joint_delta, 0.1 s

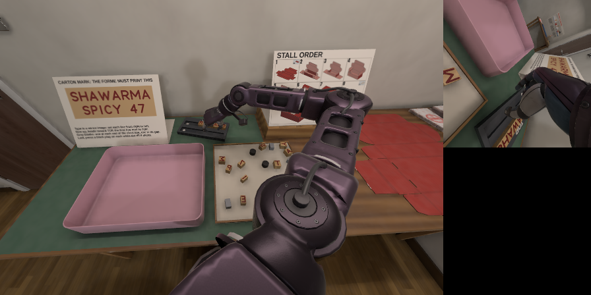R joints 82 94 -88 108 102 -45 -51, 431 -386 113, 26 -20 -95, 60 80 0, 26, tips 13 12 104, 13 66 105, 5 36 62, -8 34 55, -18 33 50. Torso joints 605. Base. Head -49 49. Camera 101 -63 523, 43 -50 -75, -76 -65 0

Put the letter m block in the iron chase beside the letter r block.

R505520504489649436238501t500500500i500501500m500500500r500500500l500500500 B500500500 E501500
